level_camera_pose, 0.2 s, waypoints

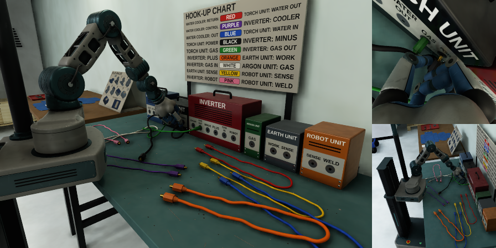R -50 335 1158, 48 81 34, 59 -1 -81, 18, tips 0 -16 157, -14 0 124, 0 21 160, 24 0 96. Base. Camera 391, -1 28 96, 100 2 0
R487584539548581534559499419018t500500500i500500500m500500500r500500500 B500500500

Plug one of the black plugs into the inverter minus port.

R487584540548580535559499419003t500502499i499500498m500489495r500500503
